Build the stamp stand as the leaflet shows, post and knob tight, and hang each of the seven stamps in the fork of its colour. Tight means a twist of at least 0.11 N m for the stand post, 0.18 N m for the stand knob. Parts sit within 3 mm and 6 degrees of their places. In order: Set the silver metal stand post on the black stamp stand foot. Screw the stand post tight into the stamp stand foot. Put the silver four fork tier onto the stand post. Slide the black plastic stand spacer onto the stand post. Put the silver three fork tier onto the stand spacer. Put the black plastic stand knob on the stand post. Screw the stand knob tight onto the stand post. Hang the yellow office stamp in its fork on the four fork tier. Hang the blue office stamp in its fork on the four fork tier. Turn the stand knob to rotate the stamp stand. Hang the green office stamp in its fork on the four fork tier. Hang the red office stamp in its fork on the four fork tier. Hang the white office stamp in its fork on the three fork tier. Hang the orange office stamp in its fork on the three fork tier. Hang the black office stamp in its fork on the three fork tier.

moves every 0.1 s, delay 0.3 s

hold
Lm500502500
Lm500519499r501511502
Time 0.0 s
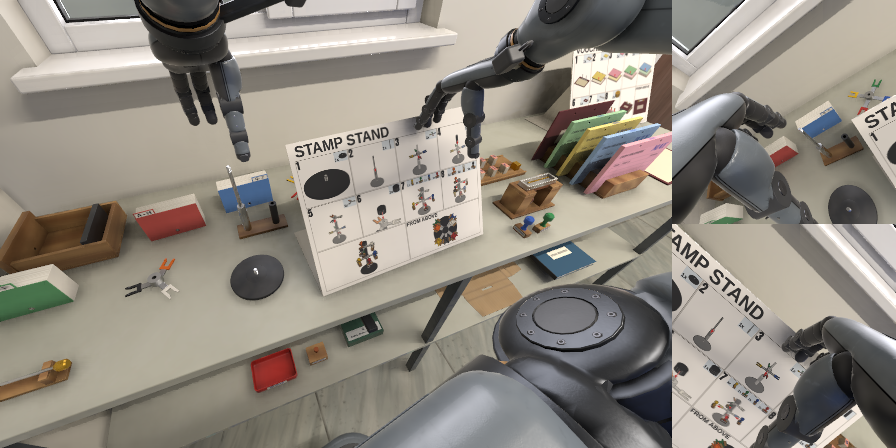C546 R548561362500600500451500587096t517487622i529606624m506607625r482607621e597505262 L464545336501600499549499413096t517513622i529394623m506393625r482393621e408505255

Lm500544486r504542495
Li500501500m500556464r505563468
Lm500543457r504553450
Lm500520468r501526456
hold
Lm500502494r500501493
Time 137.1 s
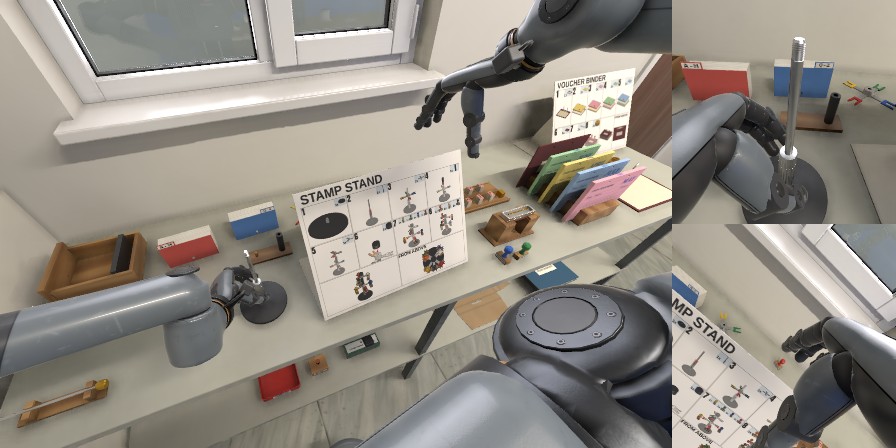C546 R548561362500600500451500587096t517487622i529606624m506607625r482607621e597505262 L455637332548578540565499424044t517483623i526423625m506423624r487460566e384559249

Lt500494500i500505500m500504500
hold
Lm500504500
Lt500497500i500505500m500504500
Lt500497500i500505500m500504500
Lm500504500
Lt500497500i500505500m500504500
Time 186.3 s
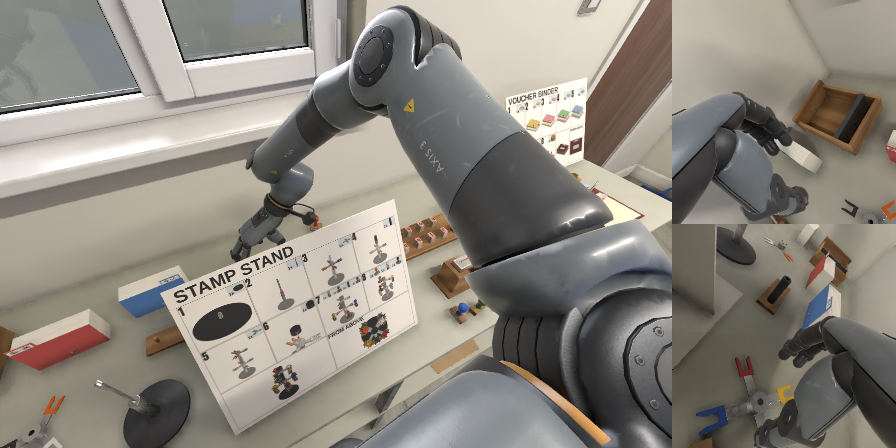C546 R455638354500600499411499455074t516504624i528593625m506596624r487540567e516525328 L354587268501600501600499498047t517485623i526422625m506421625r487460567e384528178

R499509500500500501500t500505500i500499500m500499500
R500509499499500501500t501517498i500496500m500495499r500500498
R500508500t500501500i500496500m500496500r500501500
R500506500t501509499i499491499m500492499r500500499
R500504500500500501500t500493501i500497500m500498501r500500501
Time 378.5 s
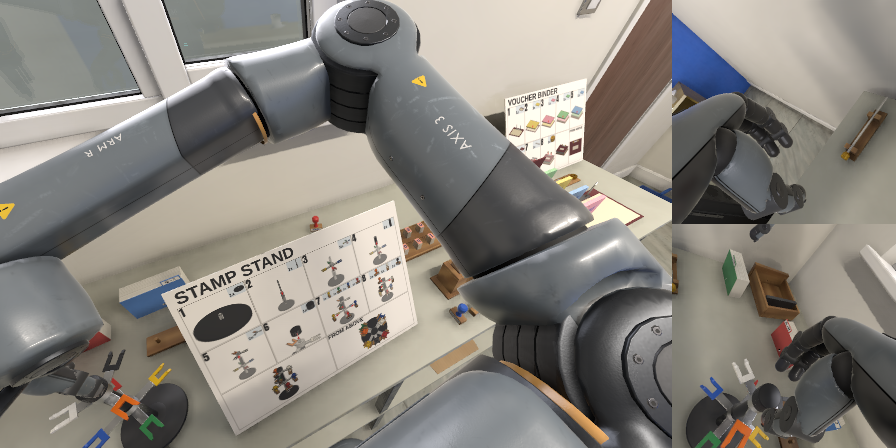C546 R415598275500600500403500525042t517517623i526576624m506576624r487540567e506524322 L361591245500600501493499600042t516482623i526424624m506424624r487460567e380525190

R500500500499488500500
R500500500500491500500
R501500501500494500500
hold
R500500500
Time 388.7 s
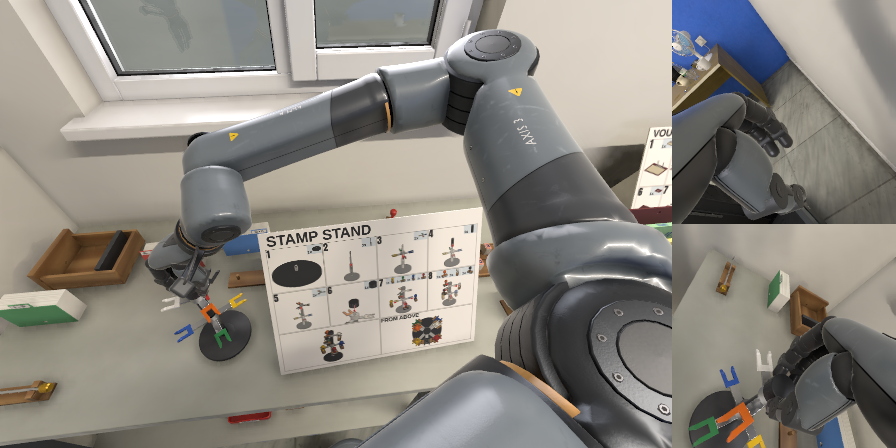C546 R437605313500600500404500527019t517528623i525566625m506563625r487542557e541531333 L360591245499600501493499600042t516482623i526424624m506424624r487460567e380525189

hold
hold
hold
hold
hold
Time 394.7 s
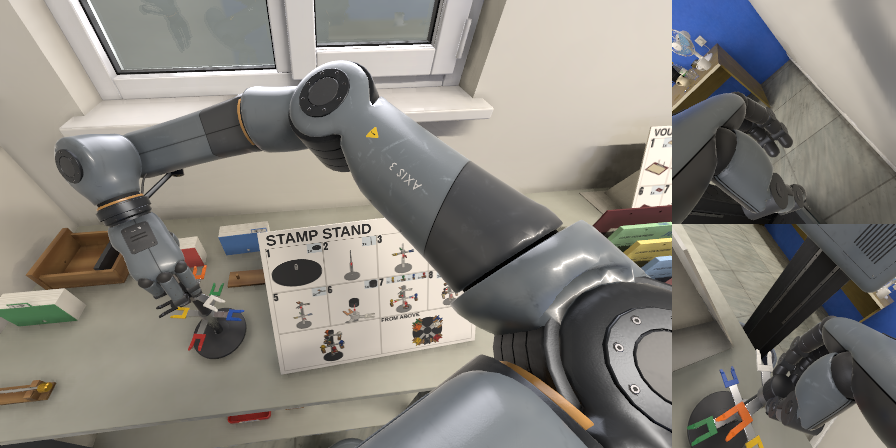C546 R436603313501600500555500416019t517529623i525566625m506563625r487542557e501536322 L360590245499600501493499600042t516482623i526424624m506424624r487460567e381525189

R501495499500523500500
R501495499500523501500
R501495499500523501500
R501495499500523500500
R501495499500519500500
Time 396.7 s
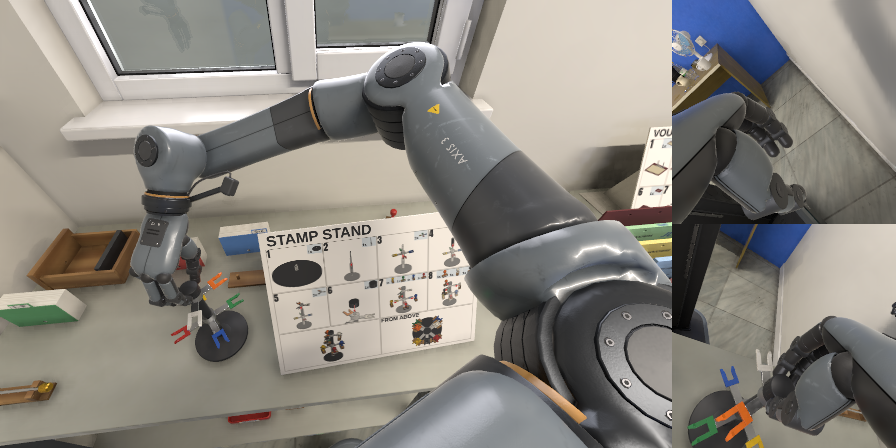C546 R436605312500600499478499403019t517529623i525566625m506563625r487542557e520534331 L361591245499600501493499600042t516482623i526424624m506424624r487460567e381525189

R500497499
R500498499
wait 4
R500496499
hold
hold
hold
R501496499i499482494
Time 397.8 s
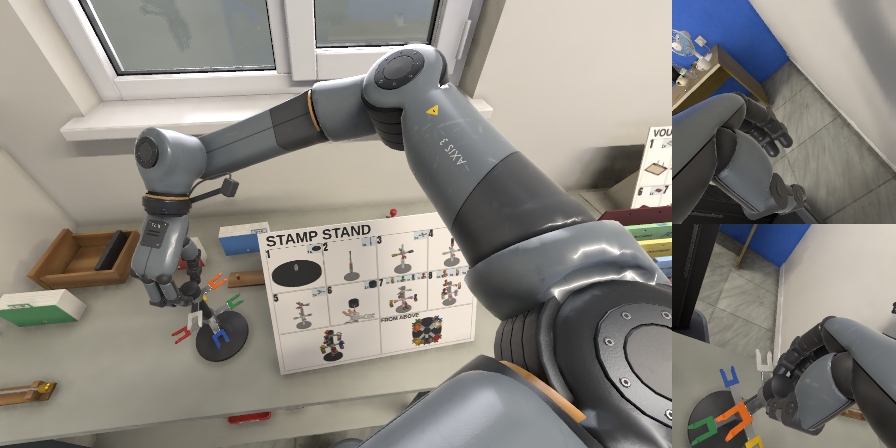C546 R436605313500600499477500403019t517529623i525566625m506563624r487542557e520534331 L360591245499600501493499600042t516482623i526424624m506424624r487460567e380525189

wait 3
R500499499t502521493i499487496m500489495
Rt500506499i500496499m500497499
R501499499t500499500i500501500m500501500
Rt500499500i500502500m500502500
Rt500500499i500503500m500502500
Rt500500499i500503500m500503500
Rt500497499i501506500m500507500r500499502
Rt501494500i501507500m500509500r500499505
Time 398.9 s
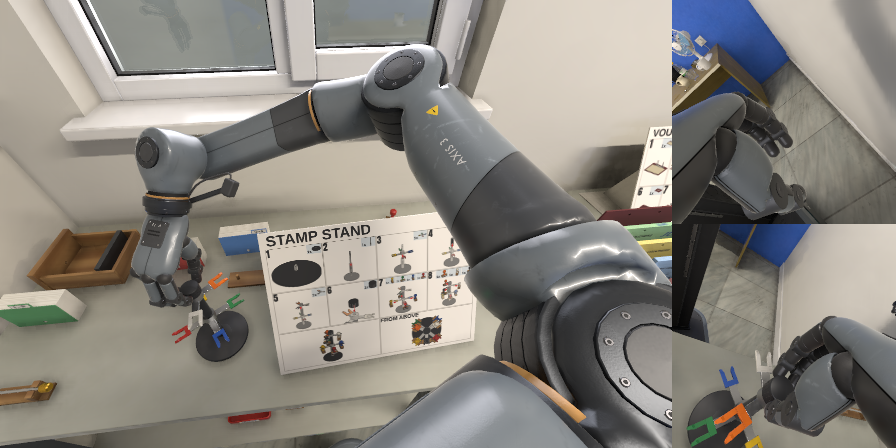C546 R435605313500600499477500403024t516525624i525566625m506564625r487542557e520534331 L360591245499600501493499600042t516482623i526424624m506424624r487460567e380525189

Rt501494500i500505500r500499505
Rt501496500m500504500r500499506
Rt500499500r500499505
Rt500501500
Rr500500502
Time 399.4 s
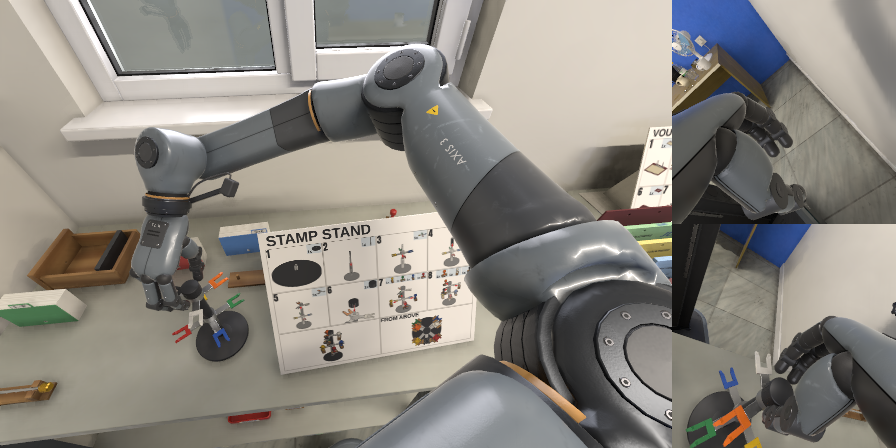C546 R436605313500600499477499403038t517519623i526574625m506573625r487541561e520534331 L360591245499600501493499600042t516482623i526424624m506424624r487460567e380525190

Rr500500501
Rr500500501
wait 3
R500496500
R501491500t500505500i500498500m500498500r500500499
R501485500t500502500i500499500m500499500r500500501
R500482500t500505500i500497500m500497500r500500499
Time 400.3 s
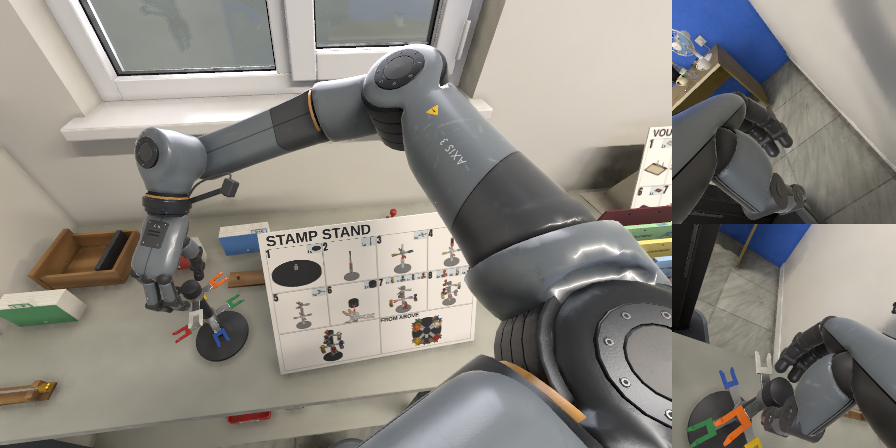C546 R436605313500600499477500403039t517519623i526574625m506574625r487540567e520534331 L360591245499600501493499600042t516482623i526424624m506424624r487460567e380525190

R500484504500504499500t499499500i500500501m500501500r500500501
R500489510500509499500i500501500m500501500
R499493520499512499500i500501500m500501500
R500495529499513498500t500499500
R501497533499513498500
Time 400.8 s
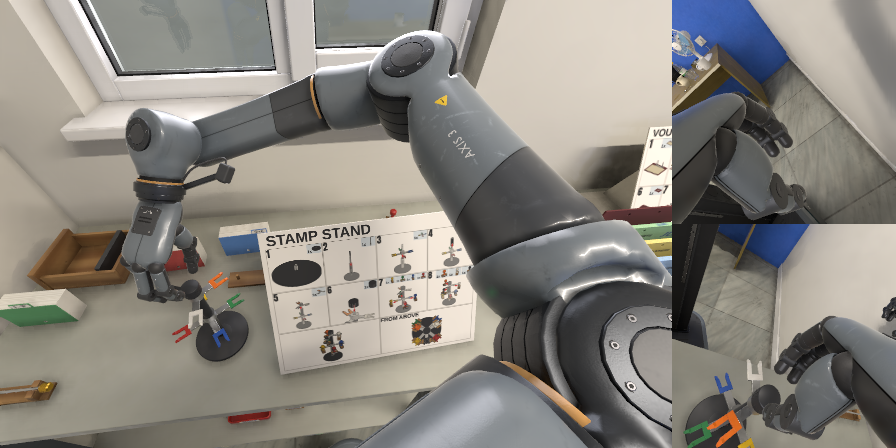C546 R436598313501600500475500403033t517523623i526572625m506572625r487540566e521531331 L360591245499600501493499600042t516482623i526424624m506424624r487460567e380525190

R503498532499513498500
R505499527500513498500
R508501524500513499500
R512504523500512499500
R516505524500512499500
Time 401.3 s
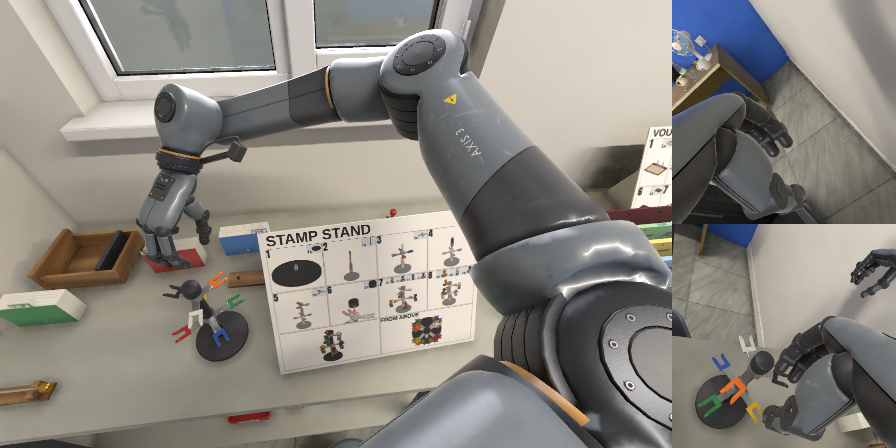C546 R436595328504600497453499412036t517521623i526573625m506573625r487540567e525531332 L360591245499600501493499600042t516482623i526424624m506424624r487460567e380525189

R519507523499512500500
R521508522499511500500
R522508520500511499500
R523509518500512499500
R524510515499512499500e524498499
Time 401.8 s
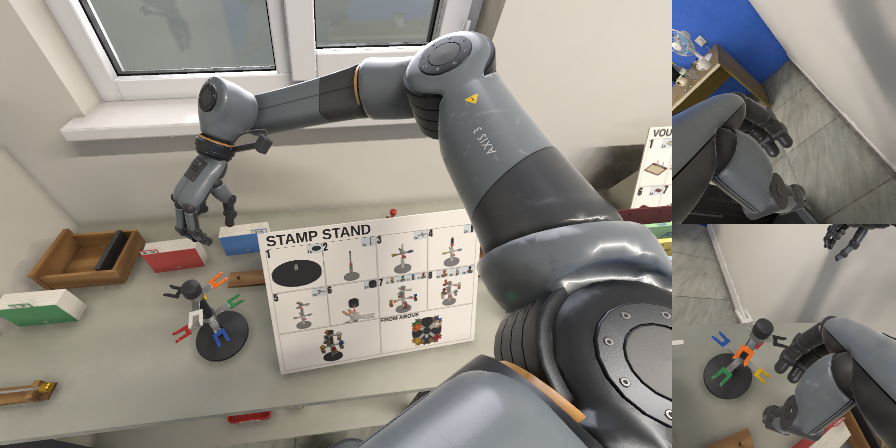C546 R443598341505600495433499426036t517521623i526573625m506573625r487540567e534532334 L360591245499600501493499600042t516482623i526424624m506424624r487460567e380525190

R524509513499511499500
R524509511499509500500
R524510509499506500500
R523510508499505499500
R523511508499506499500
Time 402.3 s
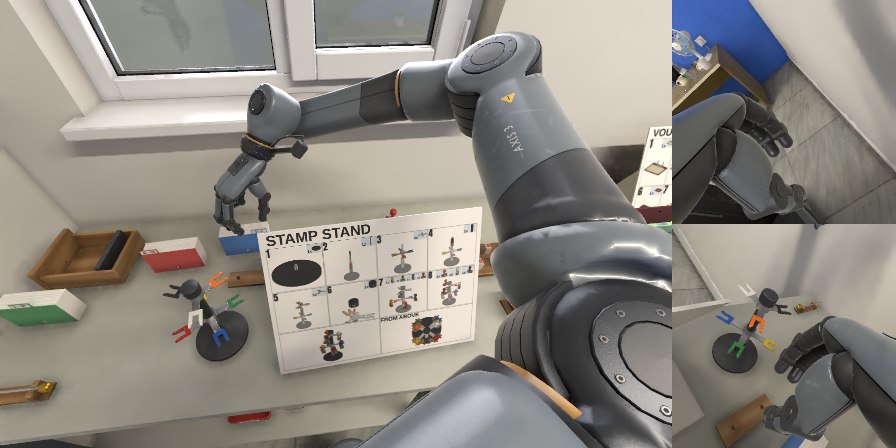C546 R456602350505600493418500442036t517521623i526573625m506573625r487540567e546532333 L360591245499600501493499600042t516482623i526424624m506424624r487460567e380525190

R524512508498506499500
R525513508498506499500
R524514507499506499500
R524514508499505499500
R525514508499505499500
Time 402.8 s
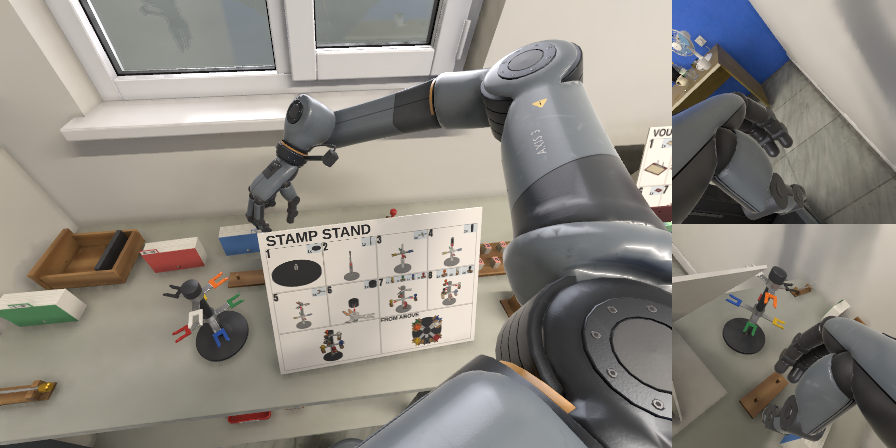C546 R468608354505599491413500451036t517521623i526573625m506573625r487540567e557534332 L360591245499600501493499600042t516482623i526424624m506424624r487460567e380525190

R524513507499506500500
R524513507498506500500
R524513507498506499500
R524514507498505499500
R523514506498503499500
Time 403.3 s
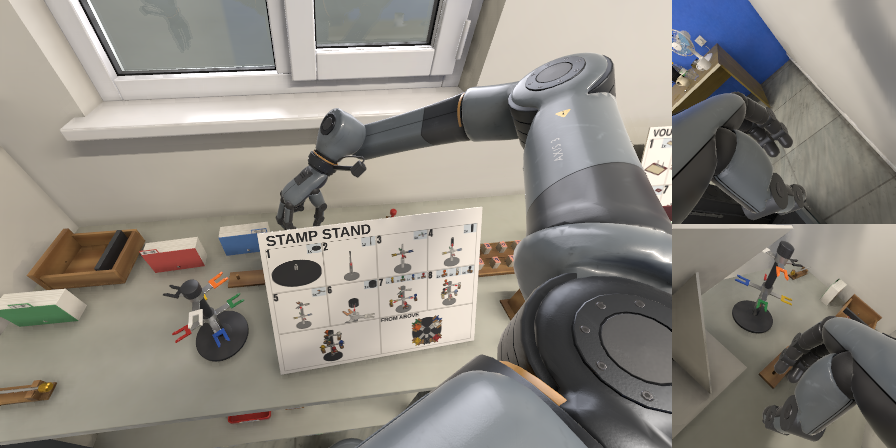C546 R483616359505599487407500462036t517521623i526573625m506573625r487540567e566536330 L360591245499600501493499600042t516482623i526424624m506424624r487460567e380525190

R524514507498502499500e506502498
R524514507498502499500
R524514507498503499500
R524515507498503499500
R524515507498503499500
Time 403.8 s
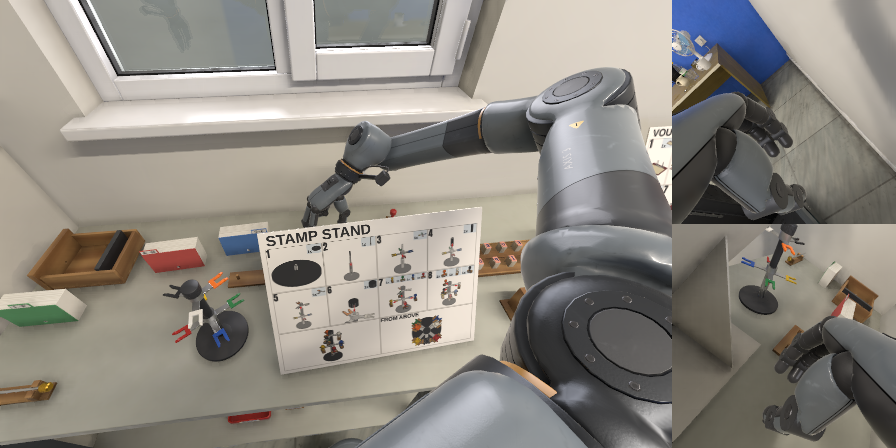C546 R496624362505598483405499470036t517521623i526573625m506573625r487540567e572539328 L360591245499600501493499600042t516482623i526424624m506424624r487460567e380525190

R524515507497502499500
R523513507497502499500
R522513507497502499500
R520512508497501499500
R516510508497500499500
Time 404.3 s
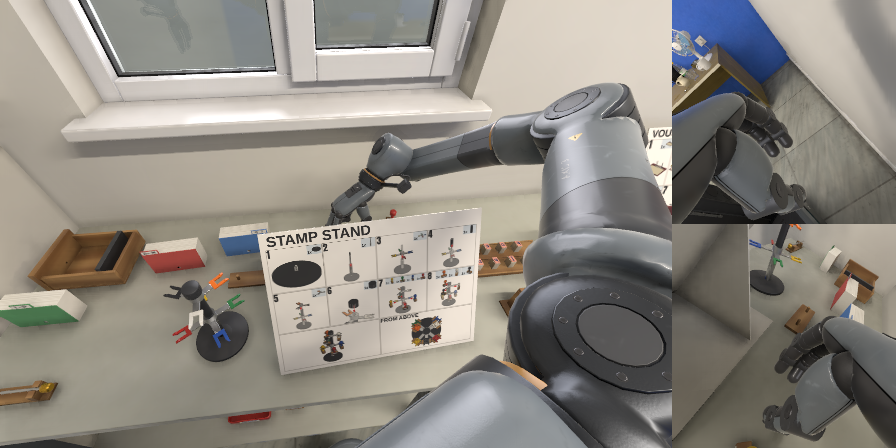C546 R509633366505597478403500475036t517521623i526573625m506573625r487540567e575543327 L360591245499600501493499600042t516482623i526424624m506424624r487460567e380525190

R512507507498500499500
R508505505
R504502502499501500500
hold
hold
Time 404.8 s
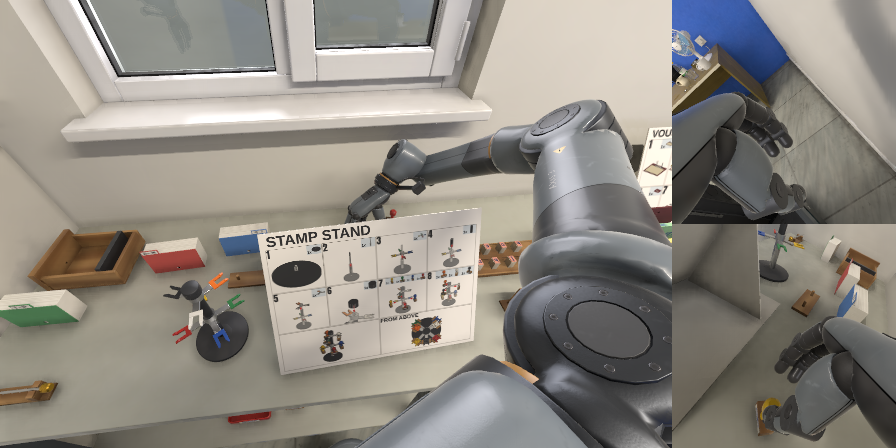C546 R519638370506596472403500477036t517521623i526573625m506573625r487540567e574548328 L360591245499600501493499600042t516482623i526424624m506424624r487460567e380525190

R500501500i500499500
R500503500499500499500m500499500
R500505500498500499500
R501506500498500499500
R501508500497500499500
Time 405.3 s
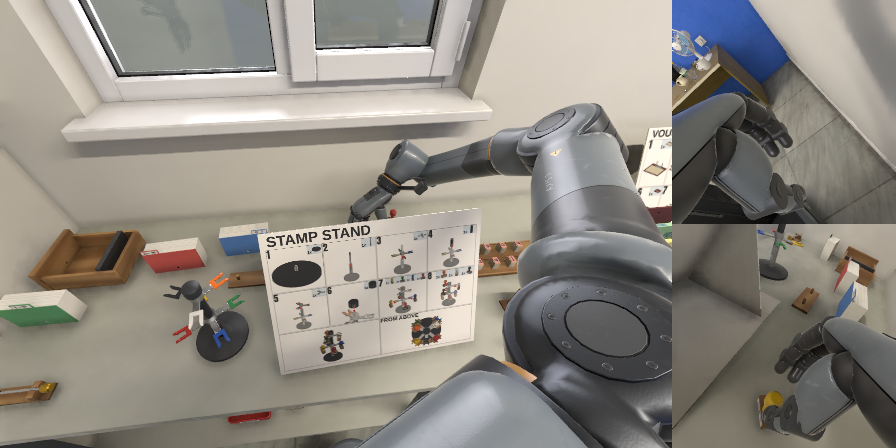C546 R520639371506596471403499477036t517521623i526573625m506573625r487540567e574549328 L360591245499600501493499600042t516482623i526424624m506424624r487460567e380525190

R501508500497500499500
R501508500497500499500
R501507500497500499500
R501506499
R500503500499500500500
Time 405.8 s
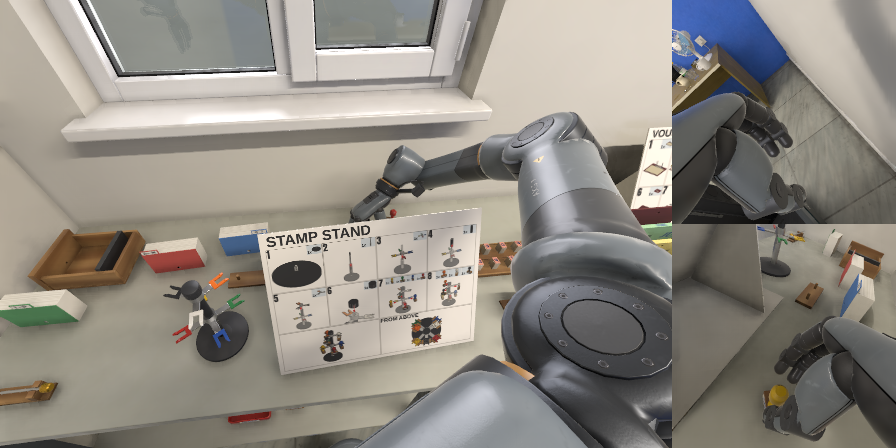C546 R521643370508594466403500477035t517521623i526572625m506572625r487540567e571552329 L360591245499600501493499600042t516482623i526424624m506424624r487460567e380525190

R500501500
hold
R500500500
hold
R500500500t500502500i500497500m500497500
R500499501t500504500i499494500m500495500
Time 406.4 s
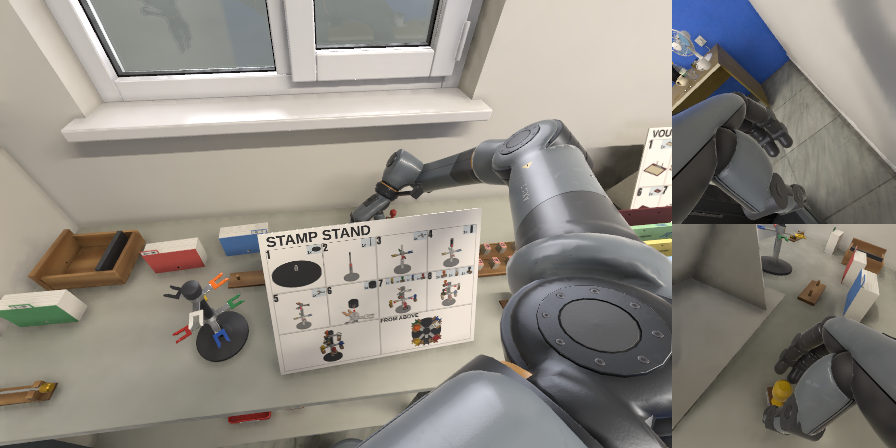C546 R521645370508593464403500477035t517521623i526572625m506572625r487540567e569555330 L360591245499600501493499600042t516482623i526424624m506424624r487460567e380525190

R499499502t500504500m500495500
R499499501t500504500i499494500m500495500
Rt500504500i499494500m500495500
Ri499494500m500495500
Rt500504500i499494500m500495500
Rt500504500i499494500m500495500
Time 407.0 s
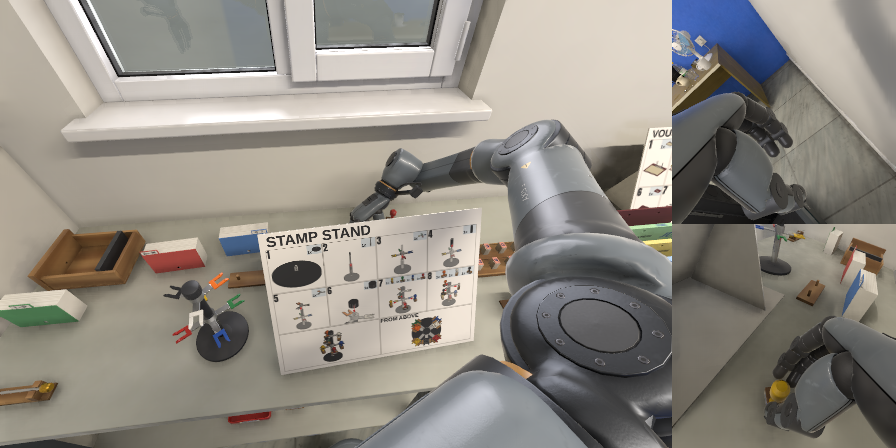C546 R521645371508593464403500477024t517525623i525565625m506566625r487540567e569555330 L360591245499600501493499600042t516482623i526424624m506424624r487460567e380525190

Rt500504500i499494500m500495500
Rt500499500i500499499m500495500
Rm500494500
Rt501505499i500495498m500499499r500500499
Rt501511498i499493499m500499499r500500497
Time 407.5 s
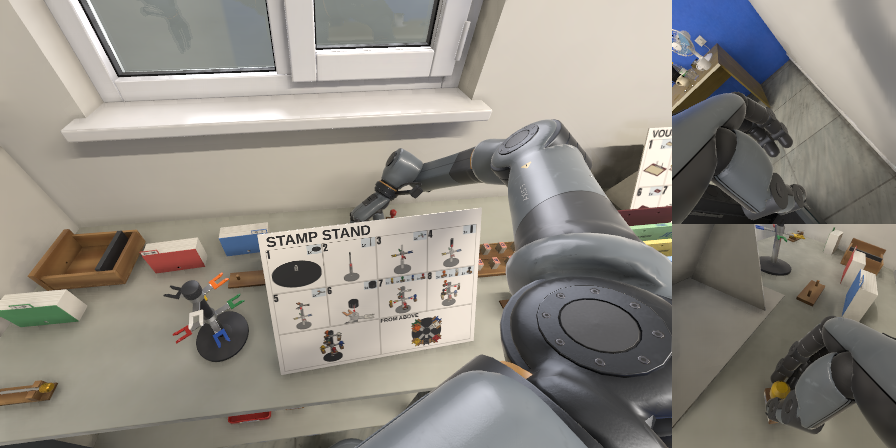C546 R521645371508593464403500477014t517528624i525559626m506559625r487540567e569555330 L360591245499600501493499600042t516482623i526424624m506424624r487460567e380525190

hold
Rm500498499r500500497
Rt501508498r500500497
Ri499493497r500500497
Rt501509498r500500497
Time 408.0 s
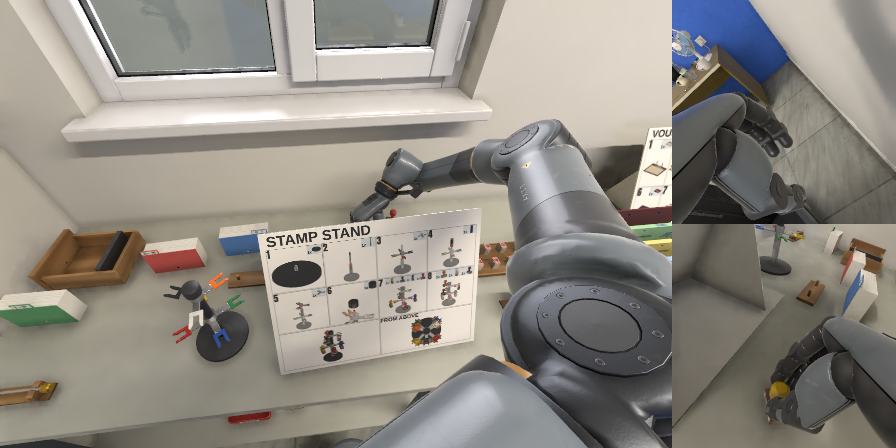C546 R521645371508593464403500477013t516529624i524558626m506558625r487540565e569555330 L360591245499600501493499600042t516482623i526424624m506424624r487460567e380525190

Rr500500497
R500499500
R500495500501500500500r500501497
R500490499502500501500t502510498
R499486498503500501500i499493498
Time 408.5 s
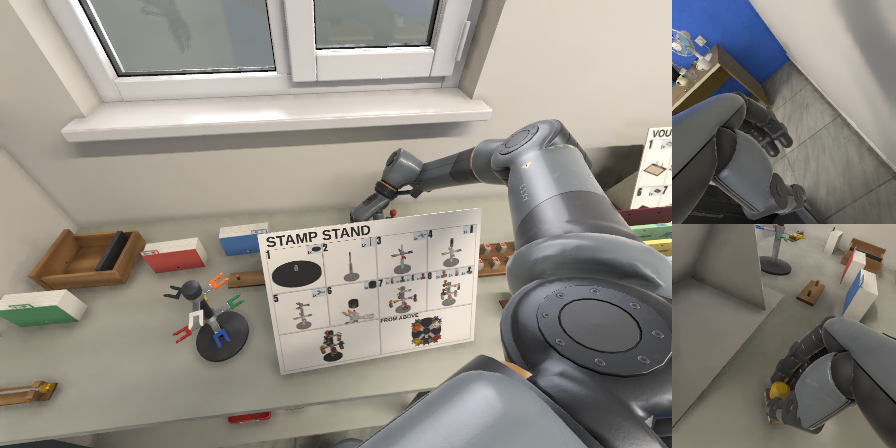C546 R521645371509593464403500477013t516529624i524558625m506558625r487540560e569555330 L360591245499600501493499600042t516482623i526424624m506424624r487460567e380525190

R497484496504500501500r500501499
R490483493505500501500i499492498
R482483490505501501500m500497498r500501499
R477485489504501501500t502510497r500501499
R475487489503500501500t502511497e501487498
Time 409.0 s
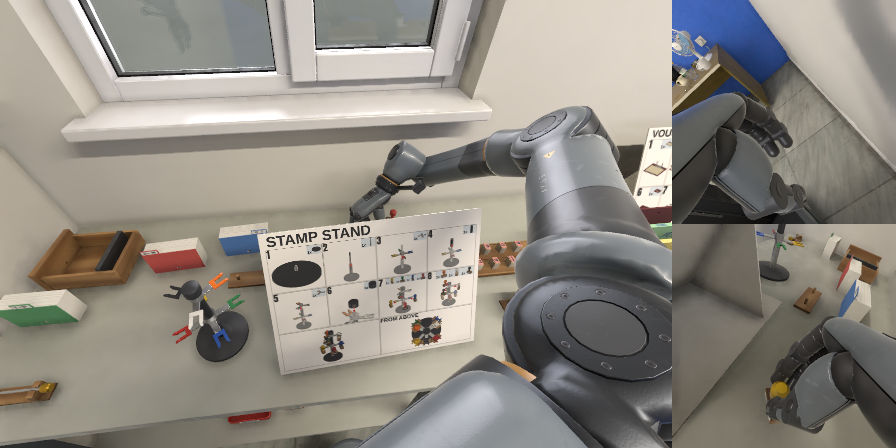C546 R519639370507595469403500477013t516529624i524558625m506558625r487542557e573550329 L360591245499600501493499600042t516482623i526424624m506424624r487460567e380525190

R474488491502500501500
R475489493502501501500
R475489493
R474489492501501501500
R473490492502500501500
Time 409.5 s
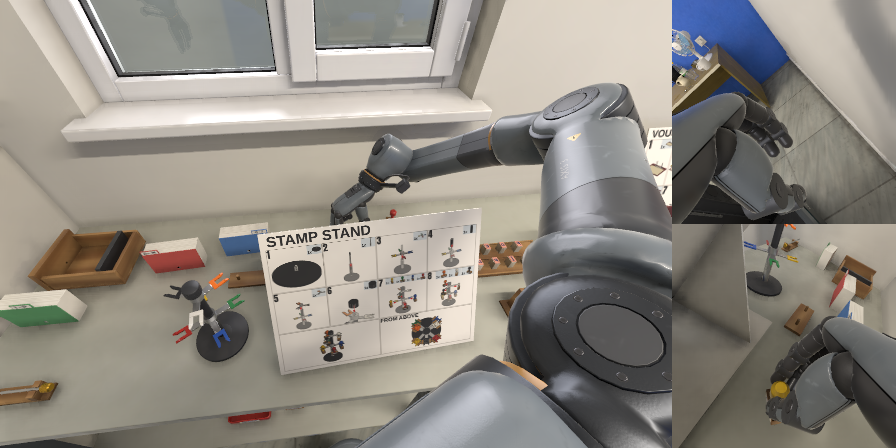C546 R506631365506597475402500478012t517529624i524558626m506557624r486543556e575543327 L360591245499600501493499600042t516482623i526424624m506424624r487460567e380525190

R474491493
R473491493501501501500
R473492493502501501500
R474492492501500500500
R474492492i499491497m500498500
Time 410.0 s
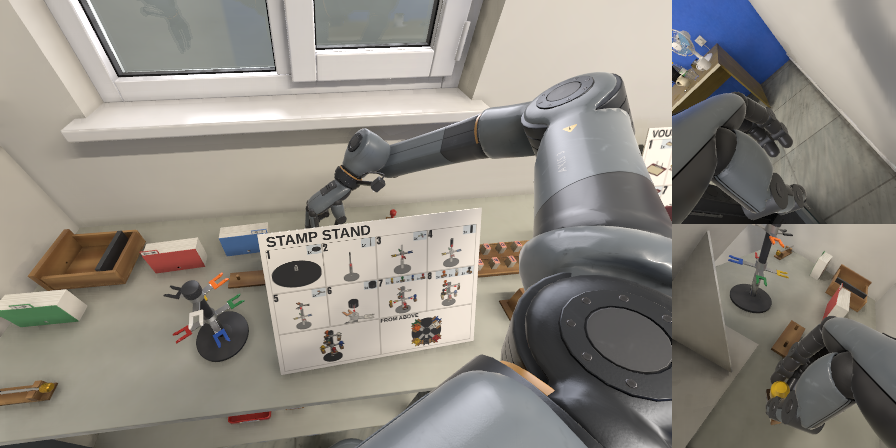C546 R492626361504597478402500479012t517529624i524558626m506557624r486543556e571540328 L360591245499600501493499600042t516482623i526424624m506424624r487460567e380525190

R474493492499501500500e484495505
R473494493
R473494493
R473494492499501500500
R473495492
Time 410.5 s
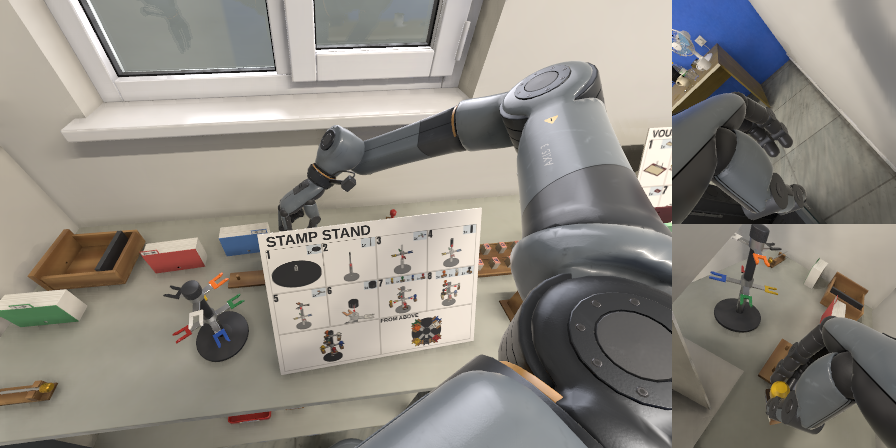C546 R477622357504598478402500480012t517529624i524558626m506558625r486543556e564538331 L360591245499600501493499600042t516482623i526424624m506424624r487460567e380525190

R473496492
R473497492499500500500
R472498492499501500500
R472500492499501500500
R472501492498501500500
